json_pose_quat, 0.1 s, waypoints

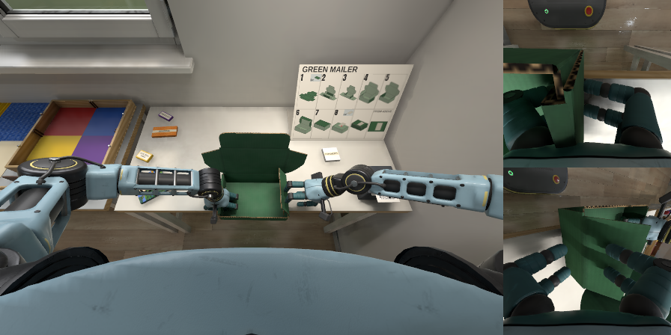R 319 -132 870, 3 65 -76, -2 76 65, 46, tips 19 -32 116, 19 30 115, -19 31 115, -19 -32 116. L 322 116 772, 1 -1 -100, 1 100 -1, 5, tips 19 2 107, 19 -19 105, -19 -20 106, -19 1 106. Base. Head 0 62. Camera 114 -1 1473, 47 0 -88, 0 -100 0
{"right": {"position": [0.319, -0.132, 0.870], "rotation": [0.019, -0.003, 0.939, 0.344], "gripper": 0.046, "thumb": [0.019, -0.032, 0.116], "index": [0.019, 0.030, 0.115], "middle": [-0.019, 0.031, 0.115], "ring": [-0.019, -0.032, 0.116]}, "left": {"position": [0.322, 0.116, 0.772], "rotation": [0.003, 0.004, 1.000, -0.004], "gripper": 0.005, "thumb": [0.019, 0.002, 0.107], "index": [0.019, -0.019, 0.105], "middle": [-0.019, -0.020, 0.106], "ring": [-0.019, 0.001, 0.106]}, "base": [0.000, 0.000, 0.000], "head": [-0.001, 1.083]}

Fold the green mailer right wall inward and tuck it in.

{"right": {"position": [0.321, -0.104, 0.856], "rotation": [0.016, 0.003, 0.959, 0.283], "gripper": 0.048, "index": [0.019, 0.032, 0.116], "middle": [-0.019, 0.032, 0.116]}, "left": {"position": [0.322, 0.116, 0.765], "rotation": [-0.001, 0.003, 1.000, -0.001], "gripper": 0.001, "thumb": [0.019, 0.000, 0.106], "index": [0.019, -0.017, 0.107], "middle": [-0.019, -0.018, 0.106], "ring": [-0.019, -0.003, 0.105]}, "base": [0.001, 0.000, 0.000], "head": [0.002, 1.073]}
